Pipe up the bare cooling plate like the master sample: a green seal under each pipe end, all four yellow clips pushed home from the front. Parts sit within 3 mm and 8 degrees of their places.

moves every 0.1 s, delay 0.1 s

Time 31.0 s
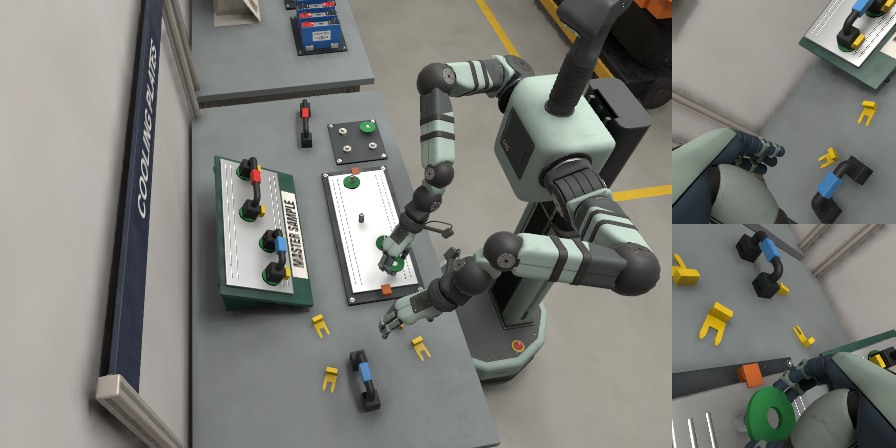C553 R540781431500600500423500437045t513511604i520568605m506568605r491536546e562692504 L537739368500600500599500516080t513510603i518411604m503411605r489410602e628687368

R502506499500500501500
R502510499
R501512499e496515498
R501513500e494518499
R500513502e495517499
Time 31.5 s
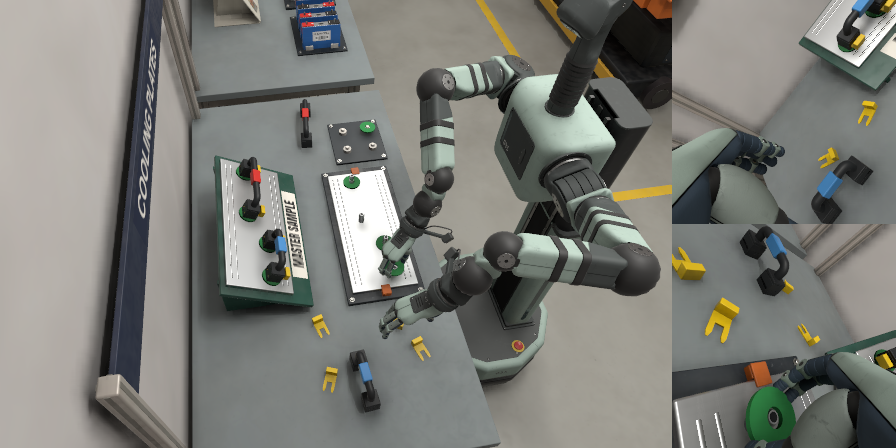C553 R540785430500600500423500436045t513511604i520568605m506568605r491536546e561696502 L537738368500600500599500516080t513510603i518411604m503411605r489410602e628687368

R500511502e497513498
R500508501
R501504501
hold
hold
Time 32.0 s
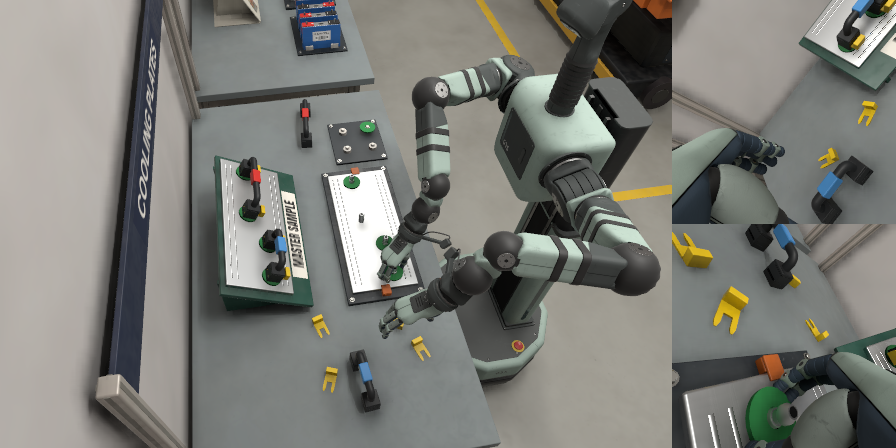C553 R540790430499600500423500437045t513511604i520568605m506568605r491536546e560701502 L537738368500600500599500516080t513510603i518411604m503411605r489410602e628687368

Rt502511499i498494499
hold
Rt501505500i499497500m500497500
Rt499500500i501500500m500500501
Ri501501500m500501500
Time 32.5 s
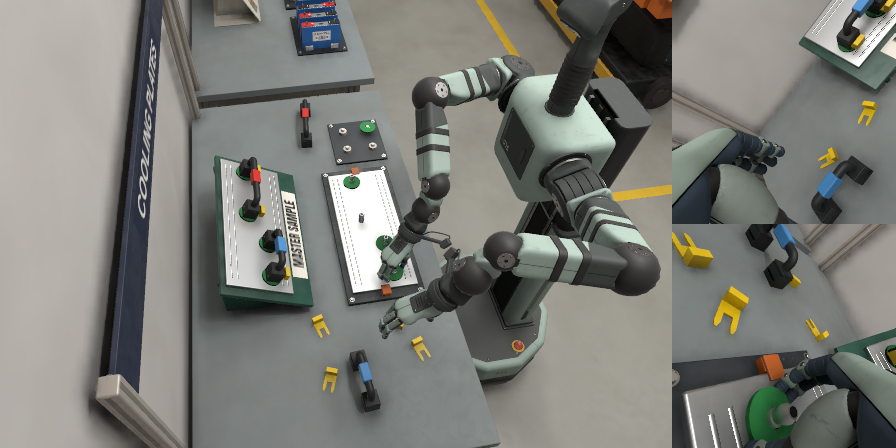C553 R540790430500600500423500437046t513510605i519568605m506568605r491536546e560701502 L537739368500600500599500516080t513510603i518411604m503411605r489410602e628687368

Rt499500500
Rt500499500i500501500m500502500
Ri500502500m500502500
Rt500495500i500505500m500506500
Rt500491500i500507500m500510500r500499504
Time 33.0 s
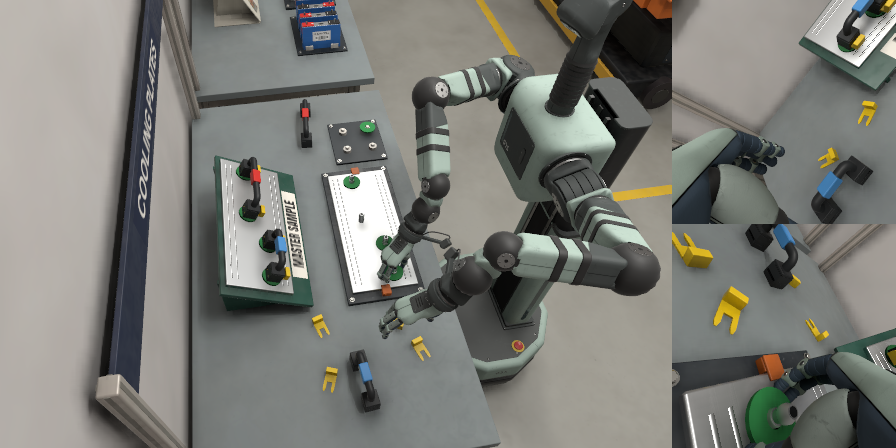C553 R540790430500600500423500437049t513508605i520570605m506570605r491536546e560701502 L537738368500600500599500516080t513510603i518411604m503411605r489410602e628687368

Rt500491500m500510500r500499505
Rt500495500m500508500r500500505
Rt500500499i500503500r500499505
Rt500502500i500503500
R501495501i500503500r500499503
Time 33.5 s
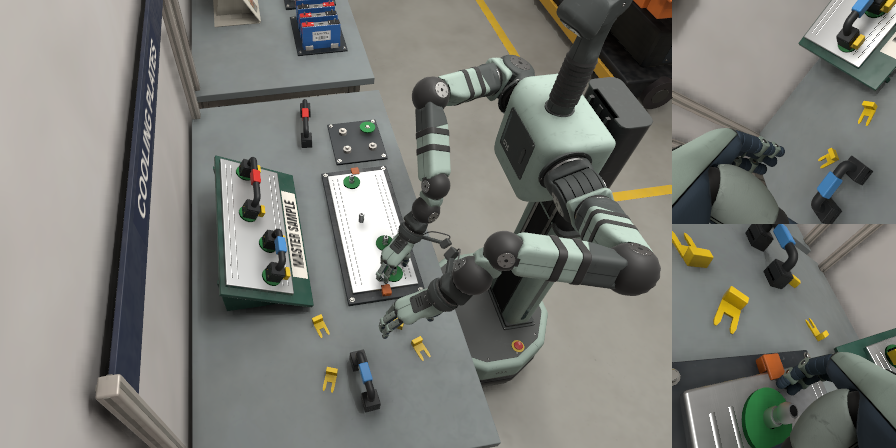C553 R540790430499600500423500437065t513500605i520575605m506581605r491535552e560701502 L537738368500600500599500516080t513510603i518411604m503411605r489410602e628687368

R501487501m499500500r500499502
R500480505i501502500m500497500
R499478513500501500500i501500500m500496500
R499478527500502500500i500499500m500496500
R498481542500502500500
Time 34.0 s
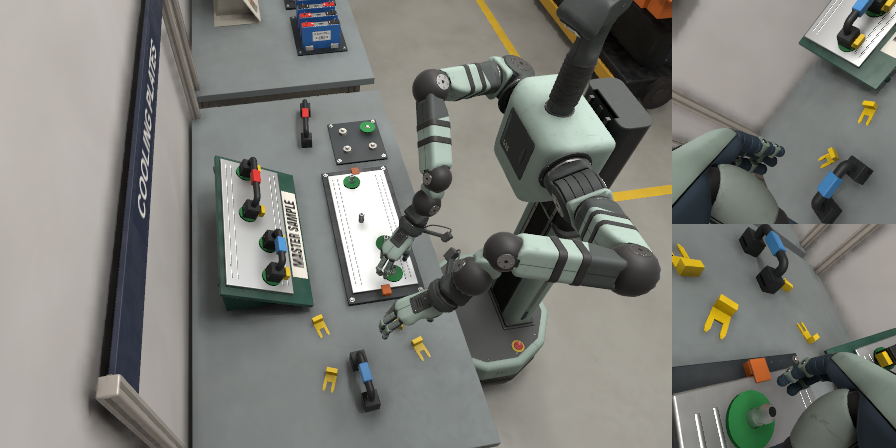C553 R539783432500600500422500437064t513502605i520578605m505579605r492534555e560696505 L537739368500600500599500516080t513510603i518411604m503411605r489410602e628687368

R497485552500503500500
R496489558500503500500e490486546
R496493559500504500500e491490548
R496494558500505500500e495491548
R495495557500506500500e498492547
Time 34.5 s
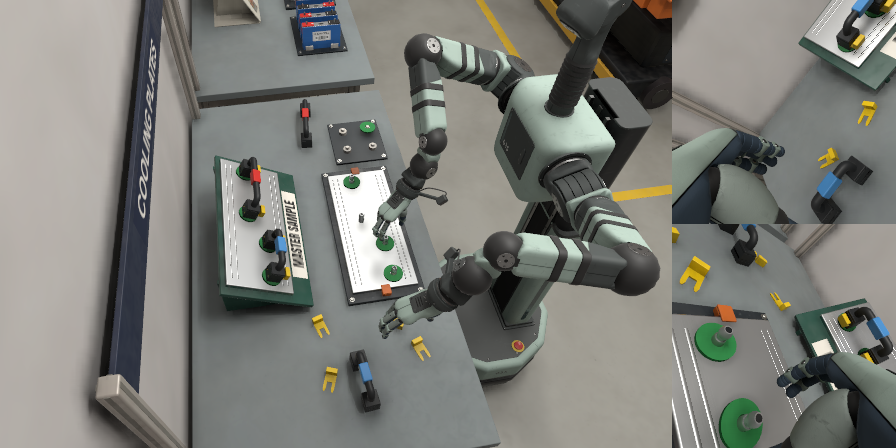C553 R538776462499600499418499442063t513502605i520577605m505577605r492534555e555685533 L537738369500600500599500516080t513510603i518411604m503411605r489410602e628687368

R495496558501507500500e501494548
R495497559501508499500
R494497560500508499500
R493497560500509500500
R494498560500509500500
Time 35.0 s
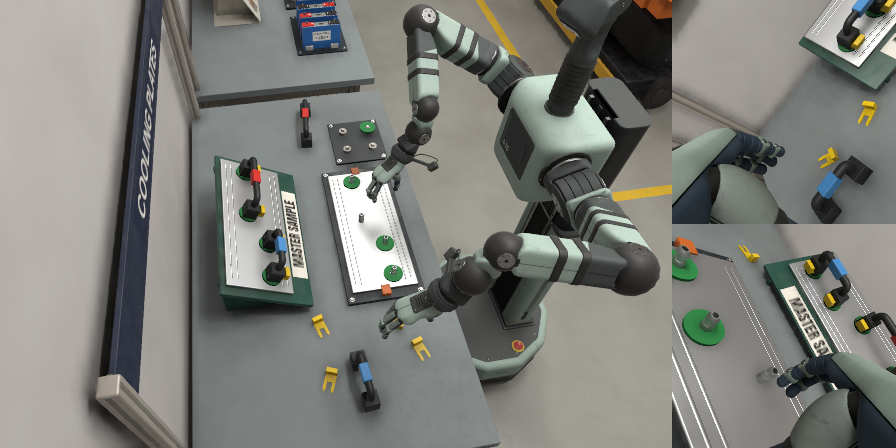C553 R535774489500600500412500452063t513502605i520577605m505577605r492534555e557683555 L537739368500600500599500516080t513510603i518411604m503411605r489410602e628687368

R495499559500509500500
R496500558501509500500e523513555
R496501558501509500500
R495500558500509500500
R494499557500508500500
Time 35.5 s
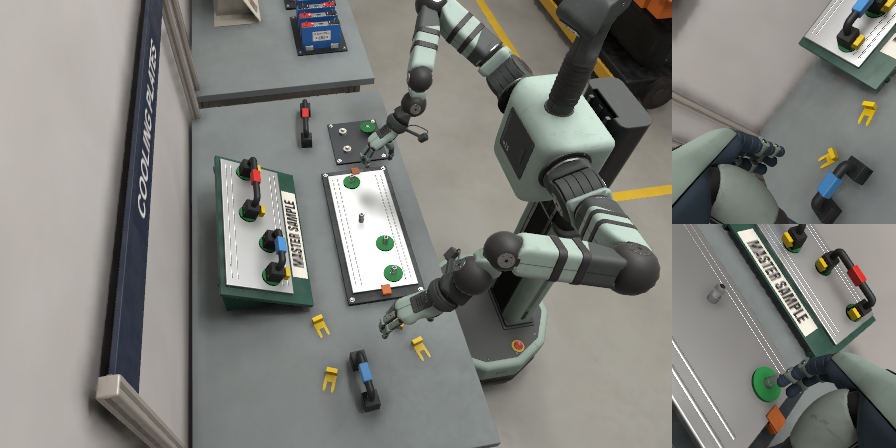C553 R533774521500600500405500468063t513502605i520577605m505577605r492534555e570688585 L537738368500600500599500516080t513510603i518411604m503411605r489410602e628687368

R495499559500507500500
R496501558500506500500
R495503557500505500500
R495504557501504500500
R495505556501503500500
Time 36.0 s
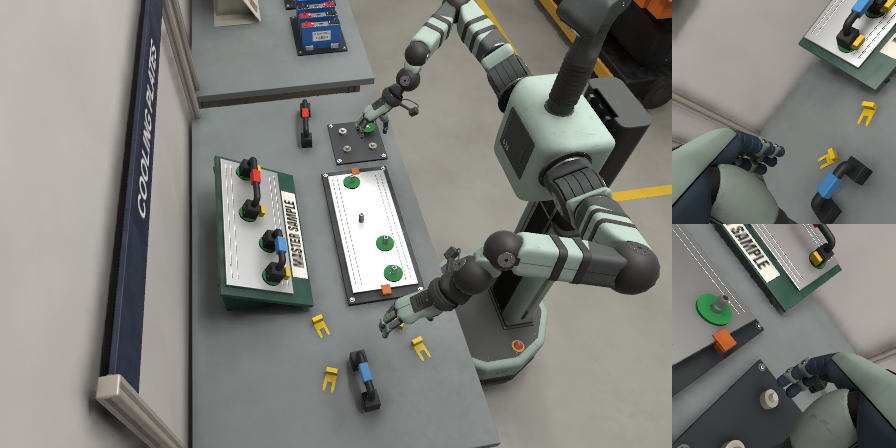C553 R530775554500600499402499480063t513502605i520577605m505577605r492534555e600713611 L537738369500600500599500516080t513510603i518411604m503411605r489410602e628687368

R497507550500502500500e532548507
R499509542500502499500e523534502
R500511530e514521500
R500513514501501500500e507509500
R500511504
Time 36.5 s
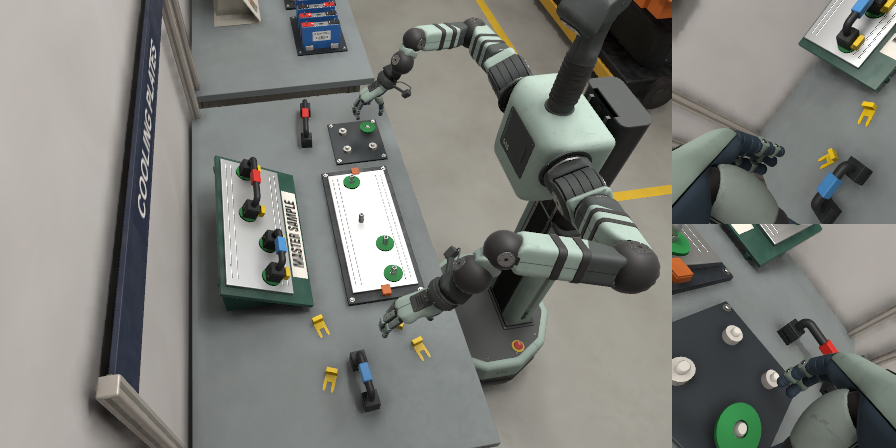C553 R529780576501600499401500483063t513502605i520577605m505577605r492534555e611731613 L537738369500600500599500516080t513510603i518411604m503411605r489410602e628687368

hold
hold
hold
hold
hold
R502500498
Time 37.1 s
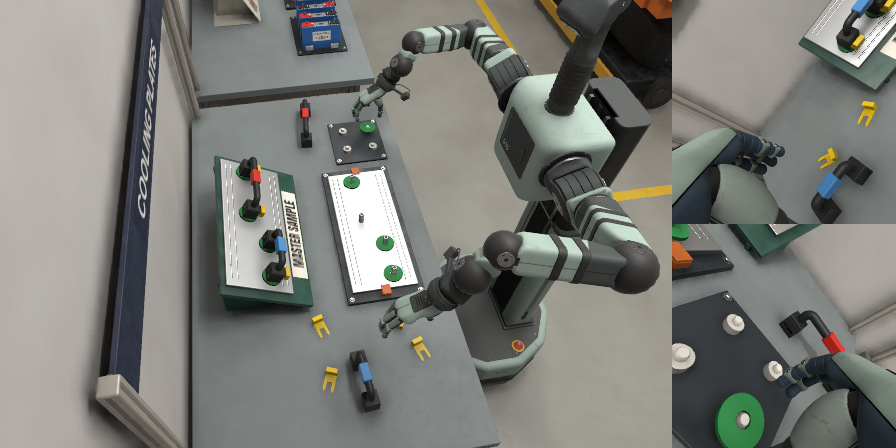C553 R529782576500600500401500484063t513502605i520577605m505577605r492534555e611730613 L537738369500600500599500516080t513510603i518411604m503411605r489410602e628687368

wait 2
R501499500
hold
R501500500
R501505499
R500511499
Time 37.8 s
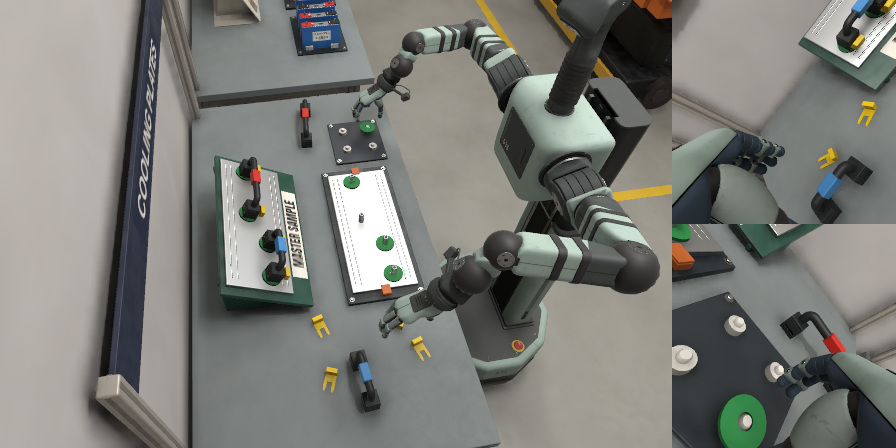C553 R529782576500600500401500484063t513502605i520577605m505577605r492534555e611730613 L537738369500600500599500516080t513510603i518411604m503411605r489410602e628687368

R500515499500500501500
R501517499
R502517499
R501514500
R501508500
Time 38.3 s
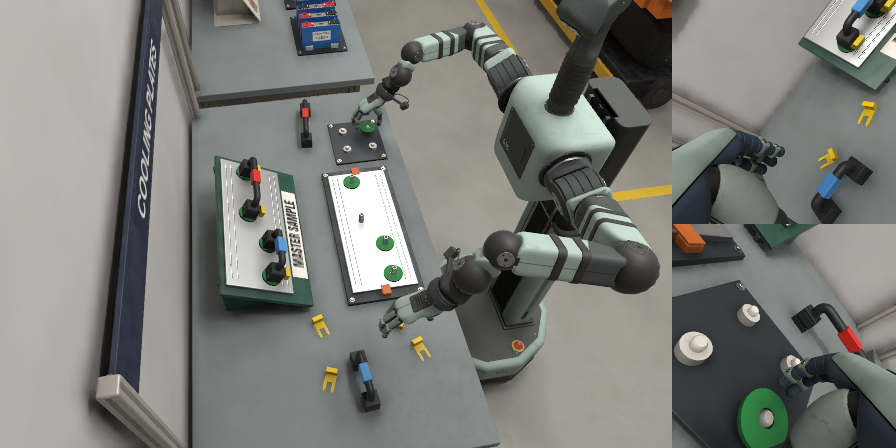C553 R529791575500600500401500484063t513502605i520577605m505577605r492534555e612731612 L537738369500600500599500516080t513510603i518411604m503411605r489410602e628687368

hold
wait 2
Rt500502500i500497500m500497500
Rt500506500i500494500m500493500
Rt500509500i500491500m500495500
Rt500504500i500495500m500495500
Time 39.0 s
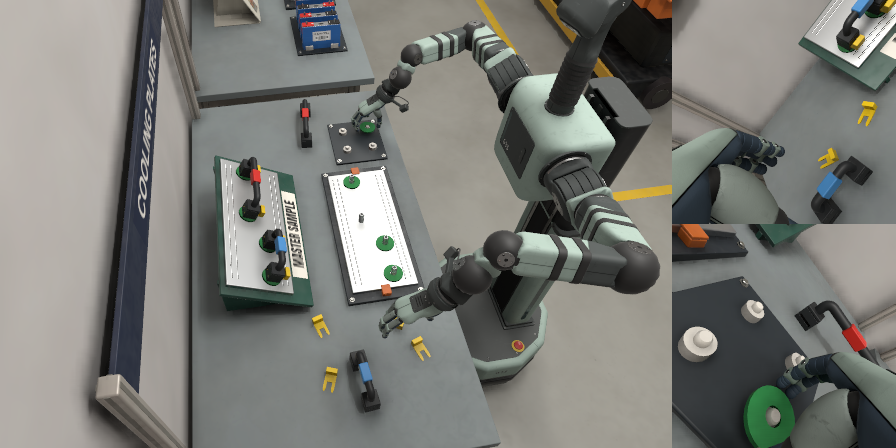C553 R529792575500600500401500484056t513505605i520573605m505573605r492534555e612731612 L537738369500600500599500516080t513510603i518411604m503411605r489410602e628687368

Rt500504500i500495500m500495500
Rt500503500
Ri500498500m500499500
Rt500508500i500497500m500498500r500500498
Rt500511499i500495499m500497499
Rm500496499r500500497
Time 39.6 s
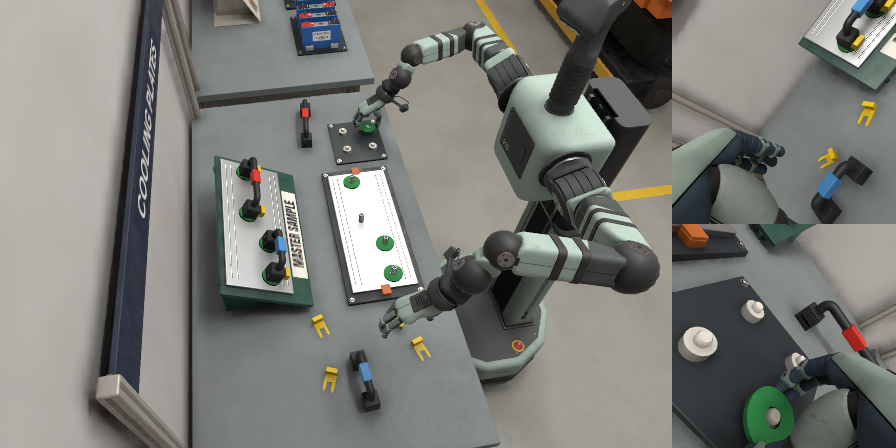C553 R529792575500600500401500484047t513510605i520568606m505569605r492534555e612731612 L537738369500600500599500516080t513510603i518411604m503411605r489410602e628687368

R501496500t501512499i499493500m500494499
R500489500i499493500r500500498
R500483496m500494499r500500498
R500482490500499500500r500500498
R499482480501498500500
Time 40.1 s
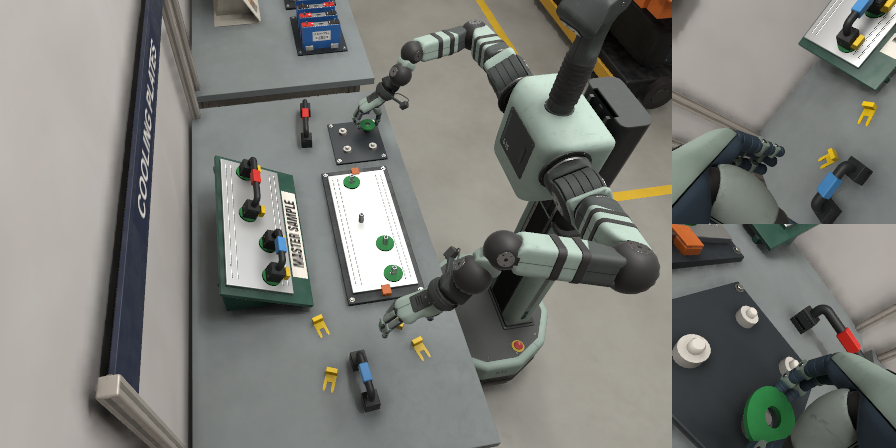C553 R528788574500600500401499484045t513510605i520568606m505568605r492534552e611730613 L537738369500600500599500516080t513510603i518411604m503411605r489410602e628687368

R498483467500498500500r500500498
R498486456500496500500
R499488452500495500500
R499490449500493500500r500501498
R500492447499491500500
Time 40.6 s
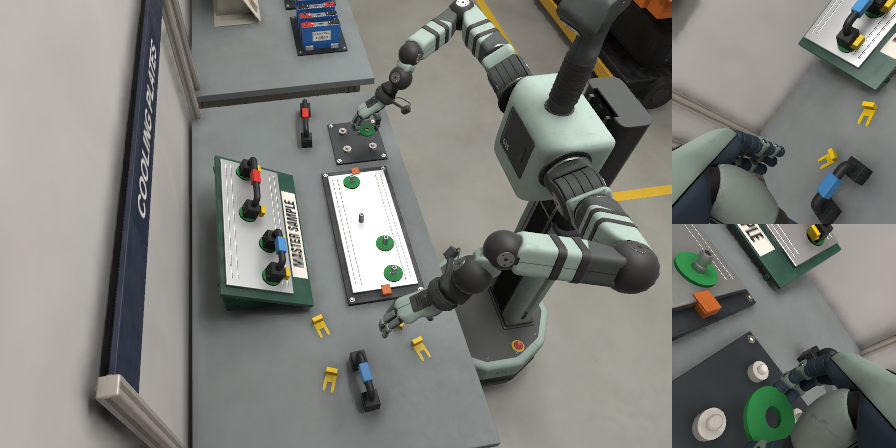C553 R526780554500600501403500477045t513510605i520568606m505568605r492534549e591703606 L537738369500600500599500516080t513510603i518411604m503411605r489410602e628687368

R500494446499490500500
R498495447500489500500
R496496447500488500500r500501499
R497496447499487500500e468488461
R499496447499487500500e472492462
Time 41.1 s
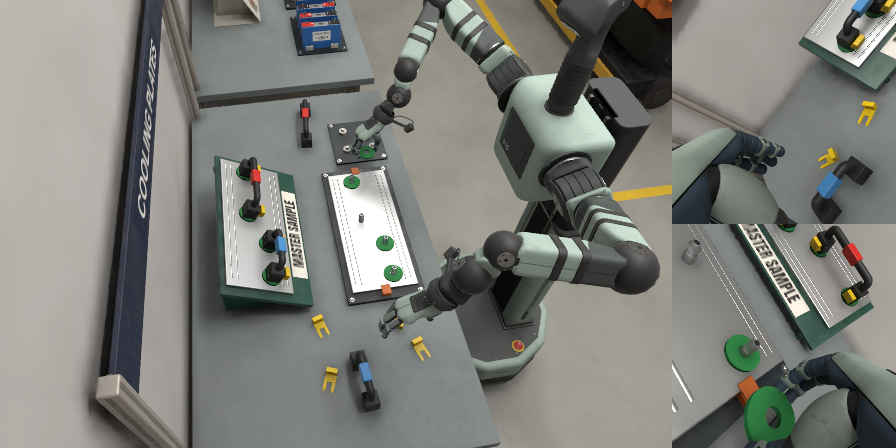C553 R524778525500600500409500458045t513510605i520568606m505568605r492535547e570690586 L537738369500600500599500516080t513510603i518411604m503411605r489410602e628687368

R498496448499488500500e474493459
R497497448499490500500e476494456
R497497449500491500500e479497456
R498498448500493500500
R497500450499495500500
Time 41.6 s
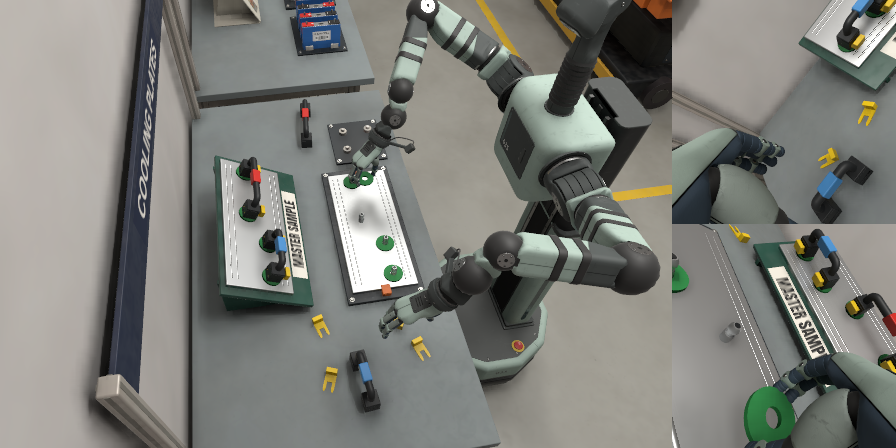C553 R522776500501600500418501443045t513510605i520568606m505568605r492536547e560687568 L537738368500600500599500516080t513510603i518411604m503411605r489410602e628687368

R497502454499496500500
R498504462500497501500
R498506474500498501500
R499510488
R500509497
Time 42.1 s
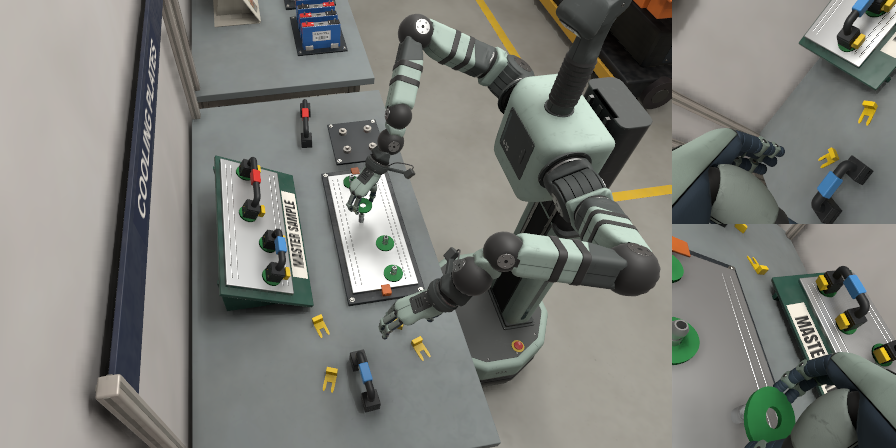C553 R520778477500600500422501437045t513510605i520568606m505568605r492536547e554688548 L537739368500600500599500516080t513510603i518411604m503411605r489410602e628687368

R501505501
hold
hold
hold
hold
